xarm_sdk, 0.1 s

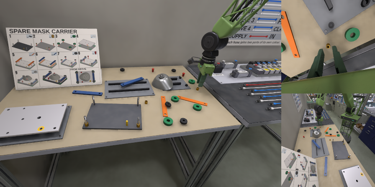R 756 -190 34, 0 0 -100, 57 -82 0, 26. Base. Camera 577 558 446, 51 -64 -58, -75 -65 6
arm.set_servo_cartesian([755.7, -190.1, 33.6, -179.7, 0.0, 35.0])
arm.set_gripper_position(210)
base.move(0.0, 0.0, 0.0)

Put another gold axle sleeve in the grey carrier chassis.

arm.set_servo_cartesian([756.1, -189.1, 25.6, -179.7, 0.0, 35.0])
base.move(0.1, 0.2, 0.0)
